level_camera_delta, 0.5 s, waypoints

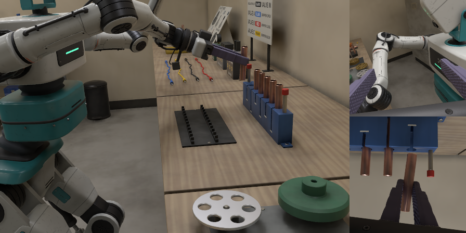R 202 207 1147, 93 37 6, -2 -11 99, 18. L -110 -17 1239, -36 21 -91, -93 1 37, 128. Camera 372, -2 32 95, 100 6 0

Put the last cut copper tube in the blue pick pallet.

R530513508487494495482 L500500500
